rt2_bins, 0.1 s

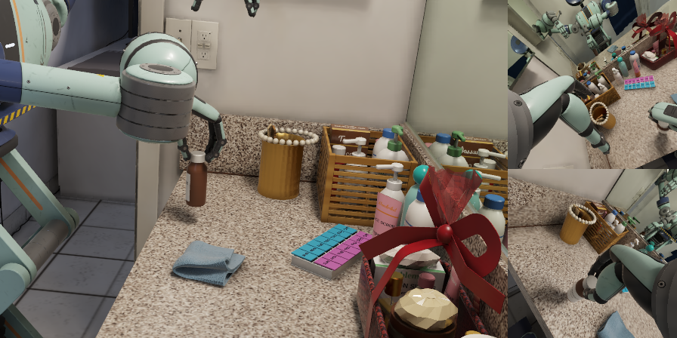R 406 187 152, 1 1 -100, 90 43 1, 25, tips 16 26 124, 21 67 125, 4 66 125, -12 62 121. L 427 329 428, 0 0 -100, -100 0 0, 96, tips 15 12 123, 21 -106 124, 4 -106 125, -13 -107 122. Camera 553 -935 514, -3 95 -32, 100 6 8

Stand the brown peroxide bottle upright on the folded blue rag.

0 132 112 133 128 128 128 228 128 128 128 128 128 128 128 128 128 128 128 128 128 128 128 128 128 128 0 128 128 128 128 128 128 128 128 128 128 128 128
